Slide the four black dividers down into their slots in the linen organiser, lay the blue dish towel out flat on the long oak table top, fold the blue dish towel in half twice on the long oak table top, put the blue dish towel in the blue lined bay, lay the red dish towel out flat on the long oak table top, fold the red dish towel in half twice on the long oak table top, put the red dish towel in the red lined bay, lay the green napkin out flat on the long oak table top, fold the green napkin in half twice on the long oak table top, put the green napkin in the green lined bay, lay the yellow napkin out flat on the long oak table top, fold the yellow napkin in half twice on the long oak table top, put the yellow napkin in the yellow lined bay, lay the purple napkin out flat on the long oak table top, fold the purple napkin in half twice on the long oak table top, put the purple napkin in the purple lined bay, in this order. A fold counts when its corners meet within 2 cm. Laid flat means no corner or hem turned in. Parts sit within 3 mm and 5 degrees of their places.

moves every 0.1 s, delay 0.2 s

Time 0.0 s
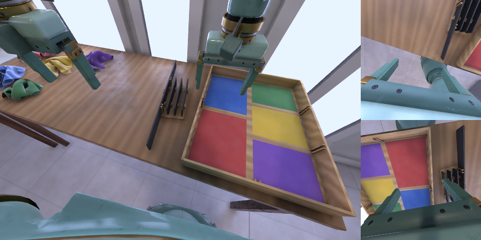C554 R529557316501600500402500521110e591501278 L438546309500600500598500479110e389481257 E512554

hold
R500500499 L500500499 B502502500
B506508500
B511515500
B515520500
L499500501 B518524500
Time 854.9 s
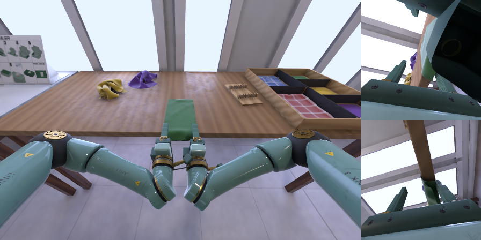C542 R515593334500503600495600497072e580563293 L489592334500503600505600497072e422564293 E500542

R500490495 L500491496
R500490496 L500491496
R500492497 L500493497
R500495498
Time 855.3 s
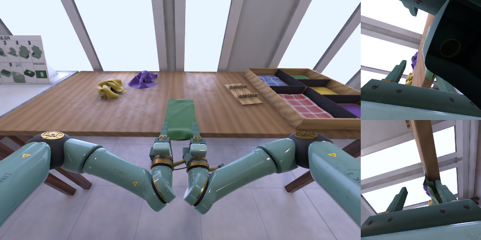C542 R515589331500503600495600497072e581564293 L489589332500504600505600496072e421564293 E500542

R500497499 L500498499e501496501
Le501496501
hold
hold
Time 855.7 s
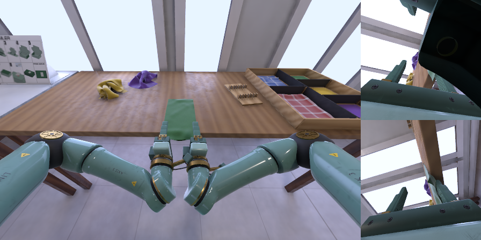C542 R515587331500503600495600497072e582564293 L489587332500503600505600497072e421564293 E500542

R500499500 L500499500
R500498501 L500498501
R501498503 L500498502
R501499504 L500499502
R501499503 L500499501
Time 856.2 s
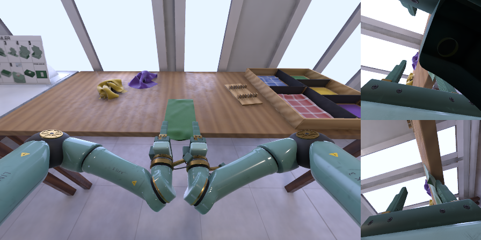C542 R515587331500503600495600497072e582564293 L489587332500503600506600497072e421563293 E500542

R501498502 L500499501
hold
hold
L500499499
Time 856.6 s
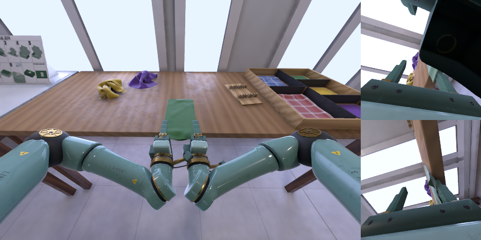C542 R516587333500503600495600497072e582562293 L489587333500503600505600497072e421563293 E500542

hold
hold
R500500499500500500497 L500499499500500500497
L500500500
R500500500500500500497 L500500500500500500497
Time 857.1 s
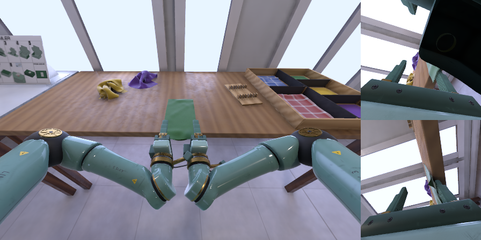C542 R516587333500503600495600497072e582562293 L489587333500503600505600497072e421563293 E500542

L500500499500500500497
R499499499500500500497 L500499499500500500497
L500499499500500500497
R500499499500500500497 L500499500500500500497
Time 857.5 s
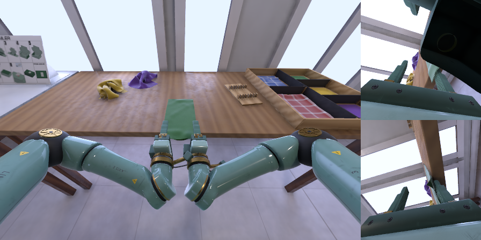C542 R516587333500503600495600497066e582562293 L489587333500504600505600496066e421563293 E500542

L500500500500500500497
R500499500500500500497 L500499499500500500497
L500499499500500500497
R500499499500500500497 L500499499500500500497
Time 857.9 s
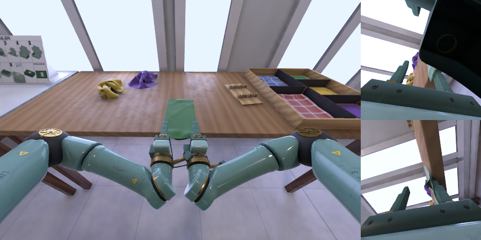C542 R515587333500503600495600497060e582562293 L489587333500504600505600496060e421563293 E500542

L500500500500500500497
R500500500500500500497 L500500500500500500497
R500500500 L500499499500500500497
R500499499501500500497 L500499499500500500497
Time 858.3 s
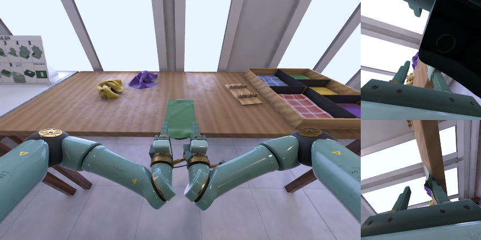C542 R515587333500503600495600497054e582562293 L489587333500504600505600496054e421563293 E500542

L500499499500500500497
R500499500500500500497 L500499500500500500497
L500499500500500500497
R500500499500500500497 L500500499501500500497
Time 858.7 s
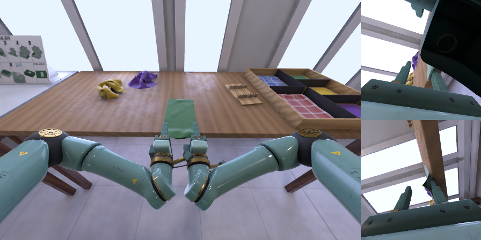C542 R515587333500502600495600498048e582563293 L489587333500504600505600496048e421563293 E500542

R500500499 L500500499501500500497
R500499499500500500497 L500499499500500500497
L500499500500500500497
R500499500500500500497 L500499500500500500497
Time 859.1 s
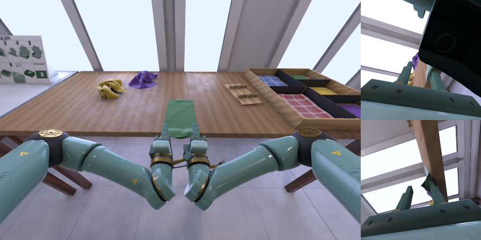C542 R515587333500503600495600497042e582563293 L489587333500503600505600497042e421563293 E500542

R500500500e499496502 L500500499500500500497
R500500499500500500497 L500500499500500500497
R500499499 L500499499500500500497
R500499499500500500497 L500499500500500500497
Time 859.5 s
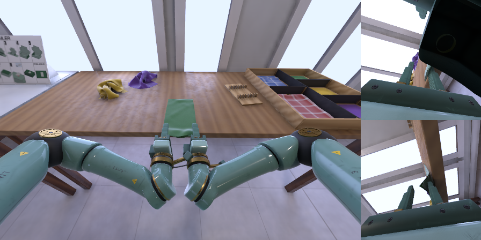C542 R515587333500503600495600497036e582562294 L489587333500503600505600497036e421563293 E500542

L500499500500500500497
R500500500500500500497 L500499499500500500497
L500499499500500500497
R500499499500500500497 L500500499500500500497
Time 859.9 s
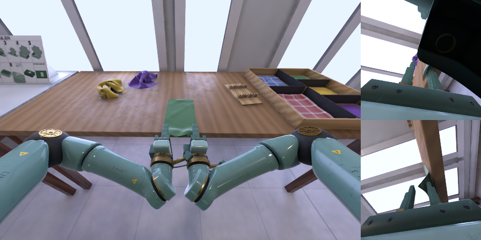C542 R515587333500503600495600497030e582562294 L489587333500503600505600497030e421563293 E500542

L500500500500500500497
R500499499500500500497 L500499499500500500497
L500499499500500500497
R500500500500500500497 L500499499500500500497
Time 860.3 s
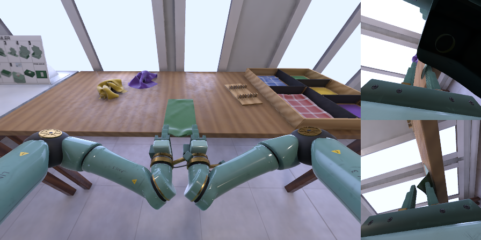C542 R515587333500503600495600497024e582562294 L489587333500504600505600496024e421563293 E500542

L500500500500500500497
R500499499500500500497 L500500500500500500497
L500499499500500500497
R500499499500500500497 L500499499500500500497
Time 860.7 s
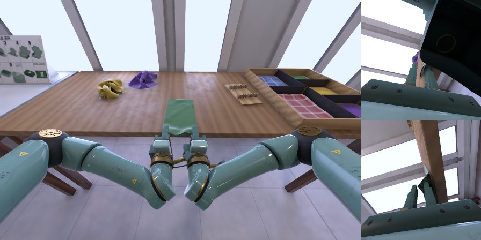C542 R515587333500503600495600497018e582561294 L489587333500504600505600496018e421563293 E500542

L500499500500500500497
R500500500501500500497 L500499500500500500497
L500499499500500500497
R500499499500500500497
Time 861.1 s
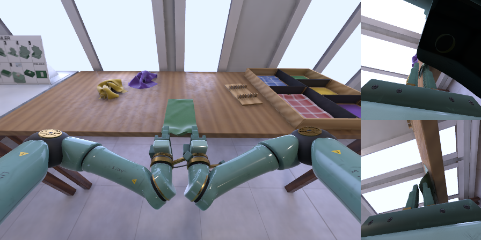C542 R515587333500503600495600497012e582562294 L489587333500504600505600496012e421563293 E500542

L500500499501500500497
hold
L500499500500500500497
hold
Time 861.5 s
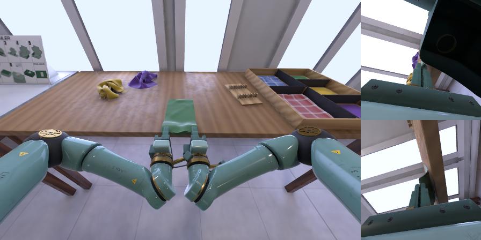C542 R515587333500503600495600497003e582562294 L489587333500503600505600497003e421563293 E500542

hold
L500500499500500500507
R500500500 L500501499
R500501500
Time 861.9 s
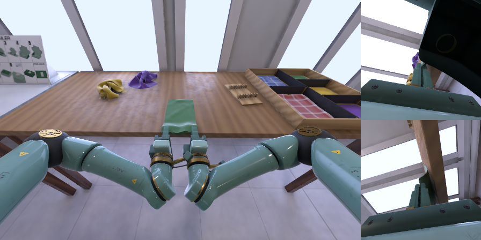C542 R515587333500503600495600497003e582562294 L489587333500503600505600497002e421563293 E500542

R500501499 L500501499
R500502499 L500501499
L500501499
R500501499 L500501500
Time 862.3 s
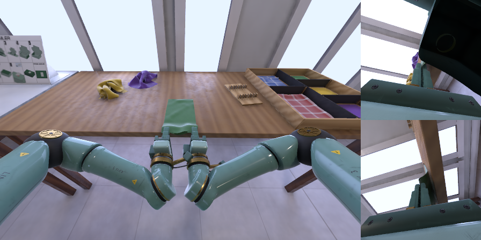C542 R515587333500503600495600497003e582562294 L489588333500503600505600497002e421563293 E500542

L501501500
R500501499 L501501500
R500501500 L500501499
R500501500 L499501499e501497502
